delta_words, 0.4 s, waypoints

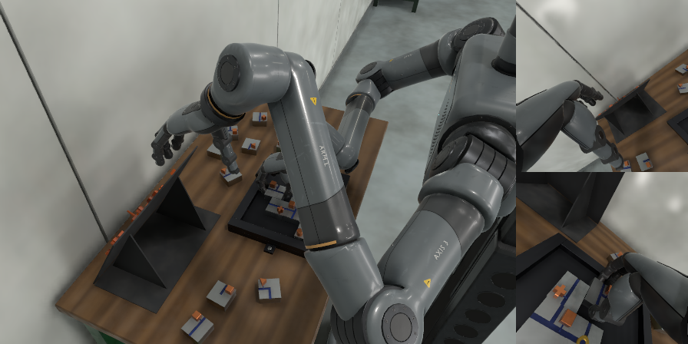R 40 793 735, 0 100 -2, -92 0 40, 43, tips 17 16 124, 26 76 125, 6 76 125, -14 43 56. L -100 460 503, 0 100 0, 91 0 -41, 96, tips 17 13 122, 29 -106 123, 6 -107 125, -18 -107 121. Base. Camera 836, -1 70 71, 100 1 0

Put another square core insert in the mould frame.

R up 10 tipnear 6 tipright 16 open 10t500493500i500506500m500506500r500499502 L right 0 B500500500
